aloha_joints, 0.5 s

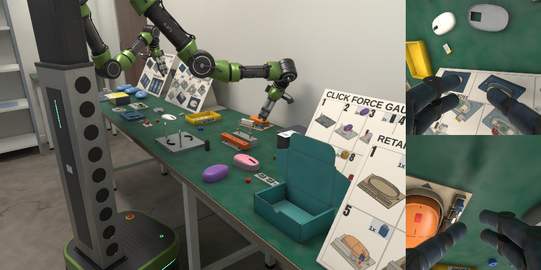R joints 44 31 57 40 -93 124, 500 -507 70, -26 35 -90, -91 -40 11, 13, tips 0 -16 145, 12 15 147, -12 14 147. L joints 1 14 110 -6 -109 -121, 530 175 204, -8 -48 -87, 48 75 -46, 28, tips 0 23 145, 12 -22 146, -12 -22 146. Torso joints 687. Base. Camera -686 -1239 505, 69 64 -35, 67 -74 -5
[0.024, 0.240, 1.918, -0.113, -1.906, -2.107, 0.22, 0.000, 0.023, 0.145, 0.012, -0.022, 0.146, -0.012, -0.022, 0.146, 0.760, 0.548, 0.992, 0.704, -1.631, 2.166, 0.10, 0.000, -0.016, 0.145, 0.012, 0.015, 0.147, -0.012, 0.014, 0.147, 0.687, 0.000, 0.000, 0.000]

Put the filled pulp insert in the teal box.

[0.024, 0.241, 1.917, -0.113, -1.905, -2.107, 0.22, 0.000, 0.023, 0.145, 0.012, -0.022, 0.147, -0.012, -0.022, 0.147, 0.724, 0.391, 1.307, 0.535, -1.831, 1.408, 0.10, 0.000, -0.016, 0.145, 0.012, 0.015, 0.147, -0.012, 0.014, 0.147, 0.687, 0.000, 0.000, 0.000]
